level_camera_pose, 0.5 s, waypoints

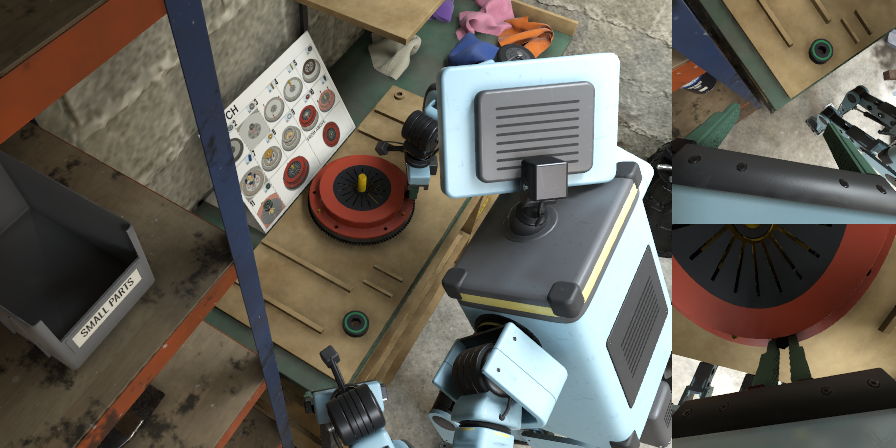R 185 1166 909, 0 100 0, 0 0 100, 14. L 10 1082 381, -9 88 47, 98 0 19, 110. Base. Camera 1237, 0 82 57, 100 0 0
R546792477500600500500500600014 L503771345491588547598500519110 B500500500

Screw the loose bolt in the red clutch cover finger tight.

R546792476500600500553500585000 L503771345491588546598500519110 B500499500
